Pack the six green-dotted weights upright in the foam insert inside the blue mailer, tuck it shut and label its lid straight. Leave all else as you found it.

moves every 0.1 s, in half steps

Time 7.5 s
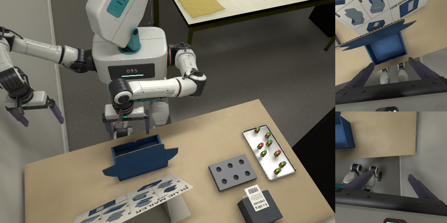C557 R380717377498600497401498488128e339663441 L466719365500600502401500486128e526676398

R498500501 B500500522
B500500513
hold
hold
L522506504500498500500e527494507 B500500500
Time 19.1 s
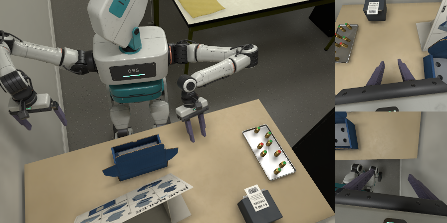C557 R383717375499600497401498484128e340663436 L541745371523587457414498449048e588682443

L605502527502496499500
L604502529504494501493
L605502527504492501500
L607500526504488501500
L607500526504486501500
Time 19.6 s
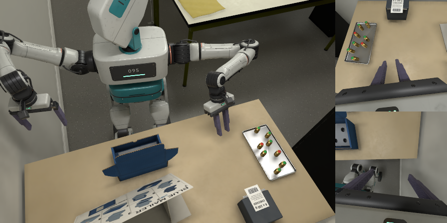C557 R383717375499600497401498484128e340663436 L570745379524589461417498444032e597697468

L606504528504484501500
L605506527502482501500
L605504525502482501503
L606504523504480501500
L602508520504476501500
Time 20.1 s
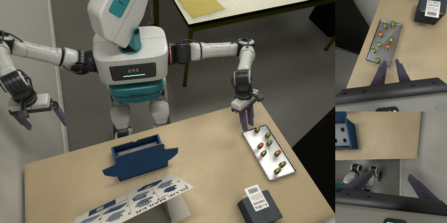C557 R383717375499600497401498484128e340663436 L600747387528591468428498431032e598706481

L589516517502478501500
L571524514502484501496
L541526509502490499500
L514522504
L502512501499498498506
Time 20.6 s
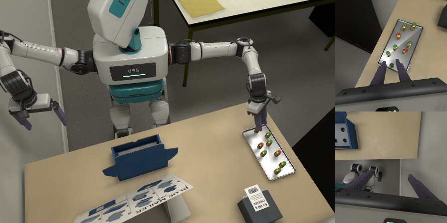C557 R383717375499600497401498484128e340663436 L616753390531591474437499422031e597708483

L500506500
hold
hold
hold
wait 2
L498516501
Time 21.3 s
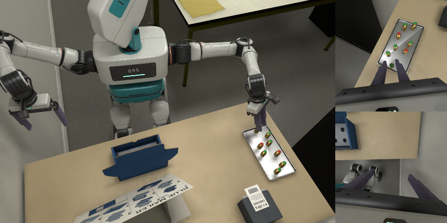C557 R383717375499600497401498484128e340663436 L616754390532591473438499422031e597709484

L498532501
L499532504
L499522502
L498514501
hold
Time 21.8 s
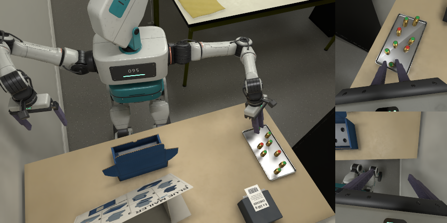C557 R383717375499600497401498484128e340663436 L616760391532591474438499422031e597710486

hold
L500500500500500500481
hold
hold
hold
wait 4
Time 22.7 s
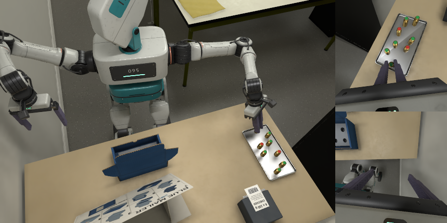C557 R383717375499600497401498484128e340663436 L616760391532591474438499422020e597710486

L500474500
L498448499
L479430494500506500500
L453428490500512500500
L425452480500520500500
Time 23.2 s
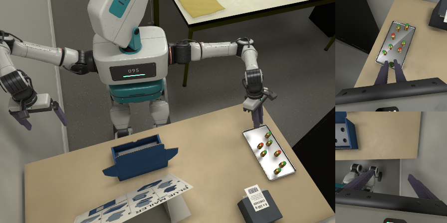C557 R383717375499600497401498484128e340663436 L608745389530591471432499426020e598707482

L403482475502526501500
L395498473502528501500
L394500470499526502500
L394498470499526502500
L394498472500526500500e498470454
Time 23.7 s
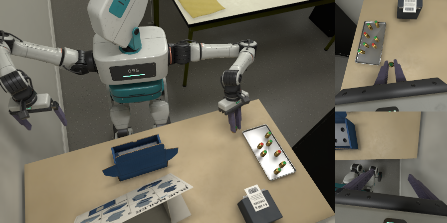C557 R383717375499600497401498484128e340663436 L579744381522591466416500446020e598702472

L394498472499524502500e493464447
L394496472499524502500e490464442
L394498470499524502500e486464436
L396498469499522502500
L396496469500522500500
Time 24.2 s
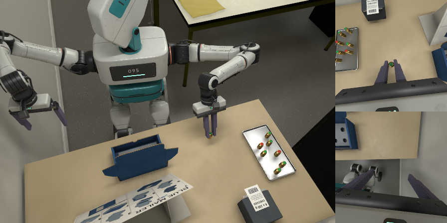C557 R383717375499600497401498484128e340663436 L548744373514591462406499465020e595691455

L396496471500522500500
L394494470499520502500
L394494470499518502500e455464426
L396494469499518502500e448464429
L398492469499518502500e445472432
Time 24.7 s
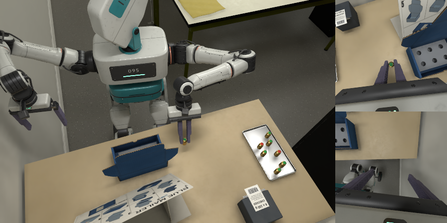C557 R383717375498600497401498484128e340663436 L518742364506592460401499483020e582682433

L396492469498518501500e437478432
L397492467498516499500e432480435
L398492463500516500500e427484438
L398492463499514502500e424488443
L399494461498514501500e422492449
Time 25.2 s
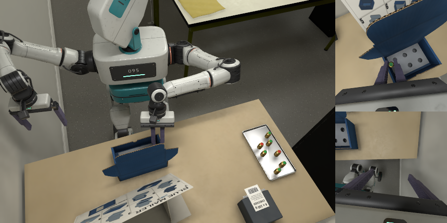C557 R383717375498600497401498484128e340663436 L489740355500592460400499498020e562676414

L401494458498514501500e419494454
L402496454499512502500
L409500453499510502500
L420502457498510501500
L435506462498508501500
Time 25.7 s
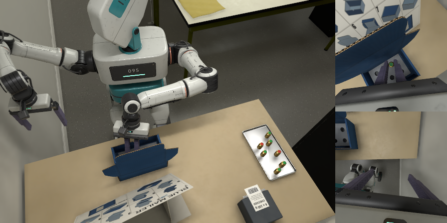C557 R383717375498600497401498484128e340663436 L464741343496592460400499508020e539677403

L462512478
L488516491
L501512498498500499500
hold
hold
hold
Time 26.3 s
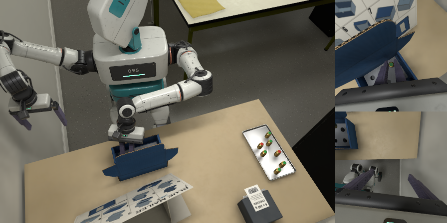C557 R383717375499600497401498484128e340663436 L460743341496591459400499509020e534679401

L501500498
hold
L500500500
hold
L502502501
L500518500
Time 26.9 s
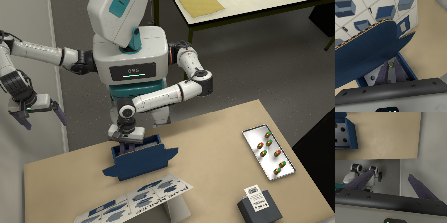C557 R383717375499600497401498484128e340663436 L461744341496591459400499509020e534679401

L500536500
L499544502
L499544502
L500538500
L500530500
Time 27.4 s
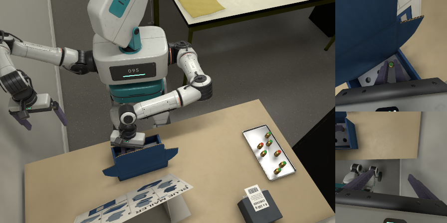C557 R383717375499600497401498484128e340663436 L461756341496591460400499509020e534684399

L500522500
L502516501
L502510501
L500504500500500500514
L500500500500500500511
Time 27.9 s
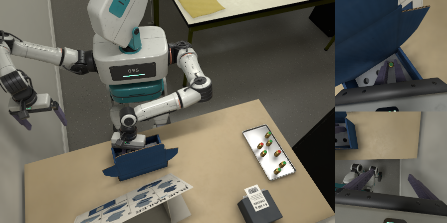C557 R383717375499600497401498484128e340663436 L461759341496591459400499509020e535686399

hold
hold
hold
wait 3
L500476500
L501450502
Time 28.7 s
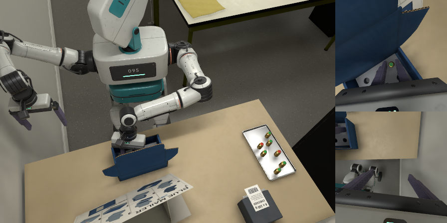C557 R383717375499600497401498484128e340663436 L461757341495591459400499509031e535685399

L518432511500496500500
L540430521500492500500
L568458534500486500500
L587492545500480500500e572480533
L598506546500478500500
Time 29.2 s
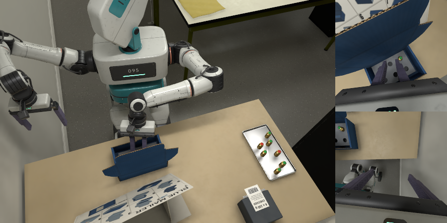C557 R383717375499600497401498484128e340663436 L475744348499591459400499499031e547677406

L600506543502480501500
L602508537502480499500
L605508532502480499500
L607506526502480499500
L606506521501480498500e566510555
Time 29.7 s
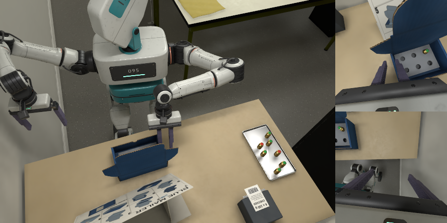C557 R383717375499600497401498484128e340663436 L504745358507591460402498480031e569679419

L608506516501480498500e563512558
L609504512502482499500e559520559
L608504505502482501500e553522559
L610504500500482500500e546522560
L608502497501484498500
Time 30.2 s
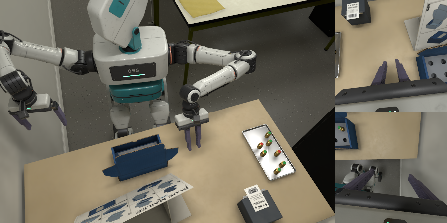C557 R383717375499600497401498484128e340663436 L535747360513591461407498463031e585684436

L608502499501484498500
L608504499501484498500
L608504499501484498500
L608502499501484498500
L608500499500484500500
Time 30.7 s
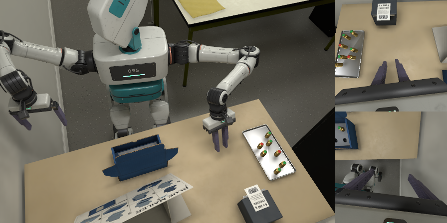C557 R383717375499600497401498484128e340663436 L566747360519591465414499450031e593692450

L608500499500486500500e513512538
L608500499499486498500
L606500499499486498500
L606502499501486498500
L608502499501488498500
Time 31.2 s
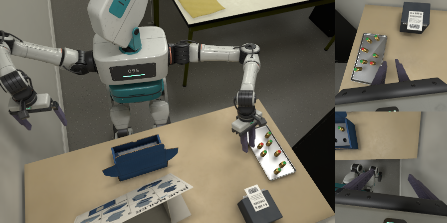C557 R383717375499600497401498484128e340663436 L596748360524591468421499439031e596695457

L605504501498488499500
L589512500498490499500
L568520499501492498500
L537524499
L513520499
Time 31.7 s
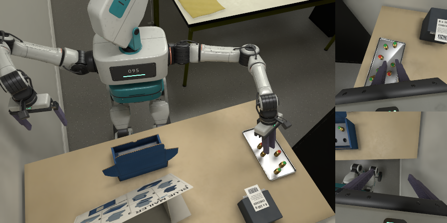C557 R383717375499600497401498484128e340663436 L618752360526592470426499433031e596698458

L504512501
hold
hold
hold
L492508500
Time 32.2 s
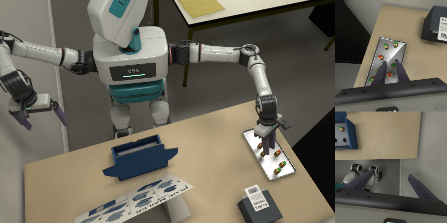C557 R383717375499600497401498484128e340663436 L618754360527591470426499433031e597698459

L484516500e500498506
L489526501e501500504
L496528499e501504504
L500524500
L500514500
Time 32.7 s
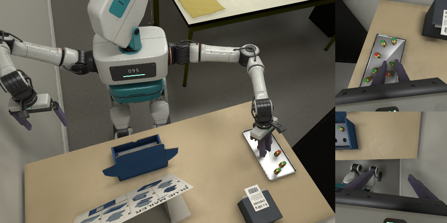C557 R383717375499600497401498484128e340663436 L616760360527591470426499433031e597699459

hold
L500502500
L500502500500500500481
hold
L500500500
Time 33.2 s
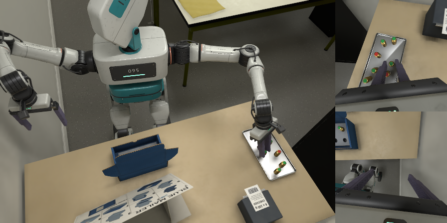C557 R383717375499600497401498484128e340663436 L616761360527591470426499433030e597699459

hold
hold
hold
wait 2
L500476500
L496450499
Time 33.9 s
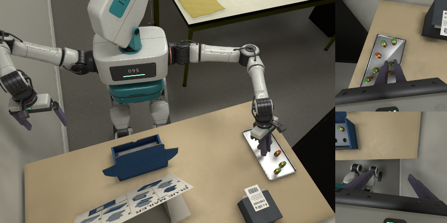C557 R383717375499600497401498484128e340663436 L616757360527591470426499433020e597699459

L480432499500504500500
L457428497500508500500
L427452495500512500500
L404484496500518500500
L395500498500520500500e497490495
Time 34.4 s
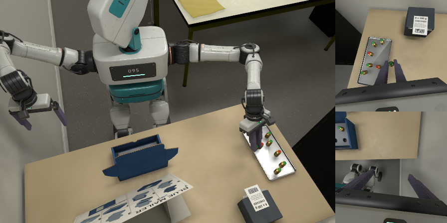C557 R383717375499600497401498484128e340663436 L597745359524591466419500442020e596696458

L395502499499520502500e496488491
L395500499499520502500e495488486
L395500499501520502500
L395496499502520501500
L395494499500520500500
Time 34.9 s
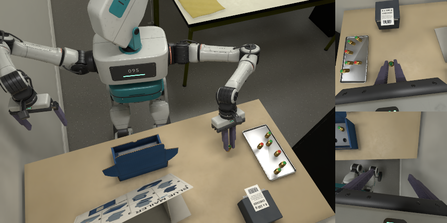C557 R383717375499600497401498484128e340663436 L567745359517591463409500458020e594692453

L395492499499518502500
L396492502499518502500
L398492502500520500500e476472459
L397490500500518500500e472468456
L397488498499518502500e468472450
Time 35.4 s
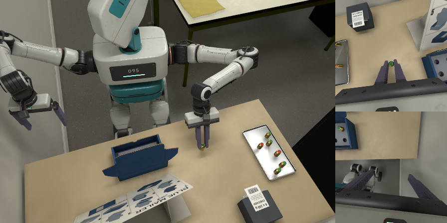C557 R383717375499600497401498484128e340663436 L538742359510591460403500474020e588685441

L397492500501518502500e464474449
L395494498499518502500e456474445
L394494493500518500500e449476441
L395494489500516500500e445476442
L397494483499516502500e442480446
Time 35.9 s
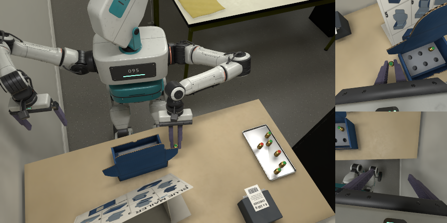C557 R383717375498600497401498484128e340663436 L508741357504591459400500490020e575678425

L398494480499516502500
L399496474500516500500
L401496466500516500500
L407498461499516502500
L419502460498514501500
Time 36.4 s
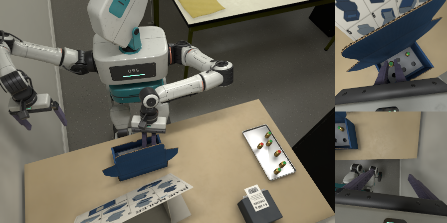C557 R383717375498600497401498484128e340663436 L480740349497592460400499505020e554675410

L437506465498510501500
L466512479498506501500
L491514494
L500512500
hold
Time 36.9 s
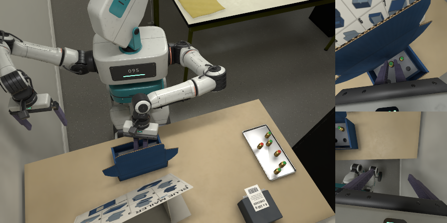C557 R383717375499600497401498484128e340663436 L474743345495591459400499509020e547678406

hold
L502500501
hold
hold
hold
L501518502e502500501
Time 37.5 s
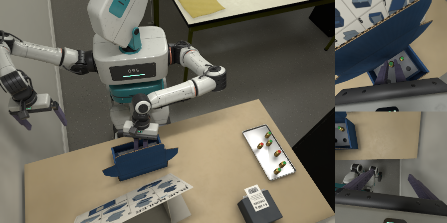C557 R383717375499600497401498484128e340663436 L474744345495591459400499509020e547678406

L503536505
L503546505
L501546502
L499540502
L500530500
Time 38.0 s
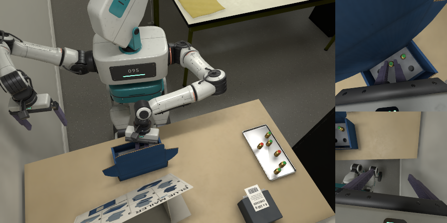C557 R383717375499600497401498484128e340663436 L474755346495591459400499509020e548682404

L500524500
L500518500
hold
L500504500500500500515
L500502500500500500511
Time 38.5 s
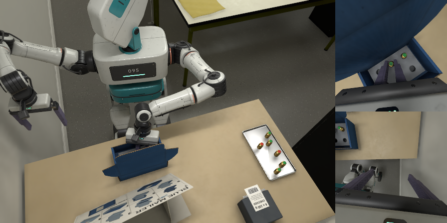C557 R383717375499600497401498484128e340663436 L474759346495591459400499509020e548684404

hold
hold
hold
hold
hold
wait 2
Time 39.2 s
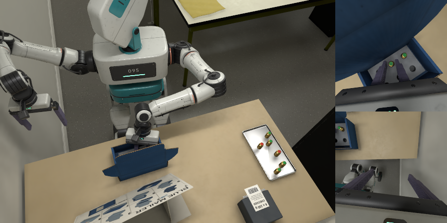C557 R383717375499600497401498484128e340663436 L474759346495591459400499509031e548684404

L500474500
L502448501
L516432508500496500500
L537430518500492500500
L565452529500486500500
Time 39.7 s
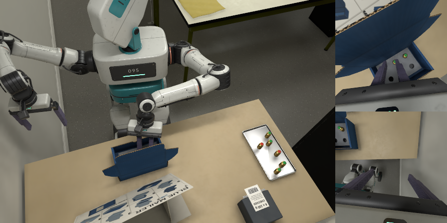C557 R383717375499600497401498484128e340663436 L480744348497591459400499505031e552678407

L587482537500482500500
L598496536502480501500e572494550
L601498533502480499500e569498553
L605496527501480498500e566506555
L607496519501480498500e563510558
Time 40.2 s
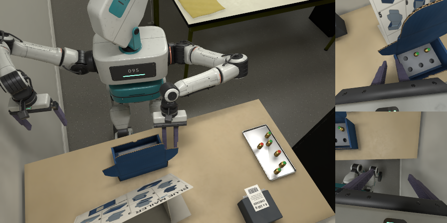C557 R383717375499600497401498484128e340663436 L508742357504591459401499486031e571677421

L607498511502480499500
L604498504502482501500
L606500499500482500500
L606502497501482498500
L605504492501482498500
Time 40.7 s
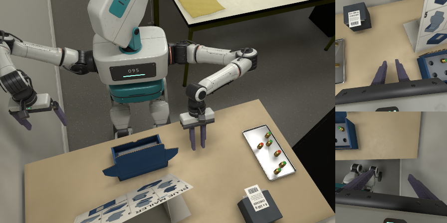C557 R383717375499600497401498484128e340663436 L538742358511591461405498469031e585683437

L605504486501482498500e526516542
L603506484501484498500e521514537
L603506484500484500500e519518532
L603508484500484500500e516518527
L602508481499486498500
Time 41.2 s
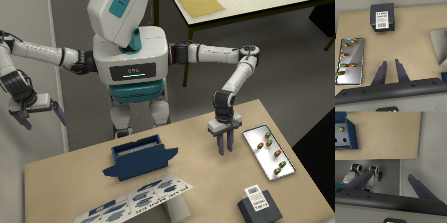C557 R383717375499600497401498484128e340663436 L568744353517592463411498455031e592689447

L600508481499486498500
L602510481501486498500
L604510482500486500500
L603510479498486499500
L601508477499488498500
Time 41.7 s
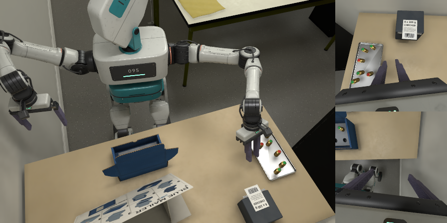C557 R383717375499600497401498484128e340663436 L597747348521592466417499444031e593692449

L599508476501488498500e492496481
L598504472498488499500
L596502471499488498500
L581512476499490498500
L561520479499494498500
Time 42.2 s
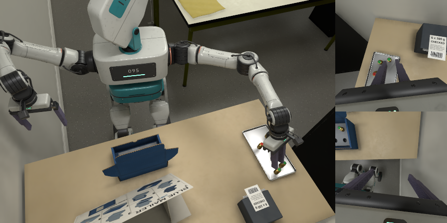C557 R383717375499600497401498484128e340663436 L623750342525592469423499436031e590693441

L537522487
L512520493498498499500
L501512496
hold
hold
L500500500
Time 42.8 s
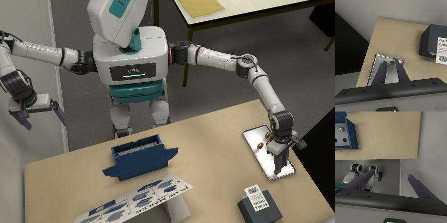C557 R383717375499600497401498484128e340663436 L626753340526591468424499435031e589694438

hold
hold
L502508492
L504518486
L503526490
L503530497
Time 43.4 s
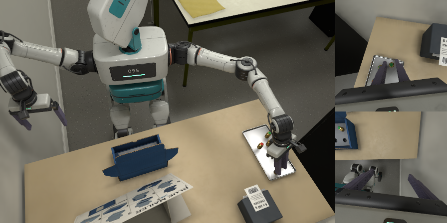C557 R383717375499600497401498484128e340663436 L627758338526591468424499435031e588696436

L500524500
L500514500
L500506500
hold
L500502500500500500481
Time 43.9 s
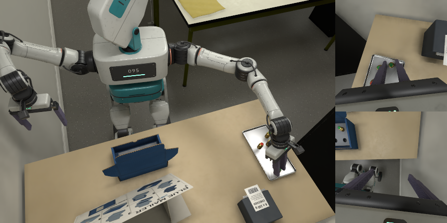C557 R383717375499600497401498484128e340663436 L627761338526591468424499435031e589697436

hold
L500500500
hold
hold
hold
L500476500
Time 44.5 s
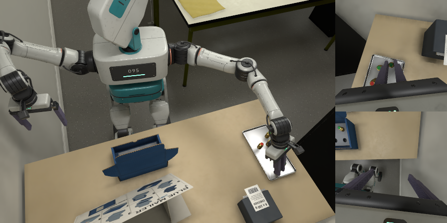C557 R383717375499600497401498484128e340663436 L627760338526591468424499435020e589697436

L498450501
L480428505
L461424508
L434448516
L412480520500498500500e511484530
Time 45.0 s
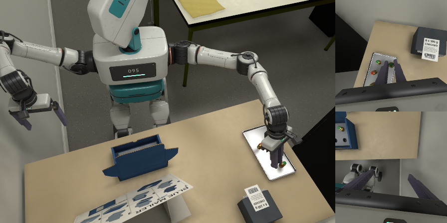C557 R383717375499600497401498484128e340663436 L616744341526591468424499435020e589691439

L401496522e508486525
L399500523
L399498523501504502500
L399494523501506502500
L399492523502506501500
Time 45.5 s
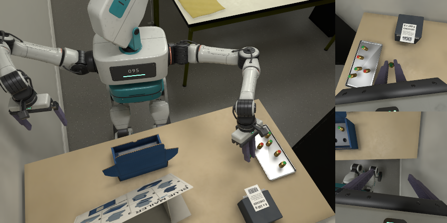C557 R383717375499600497401498484128e340663436 L588743347526591467423499436020e591689444

L399492523502508501500
L397492523501510502500
L397492523501512502500e489480487
L397492523502514501500
L397492523502516501500
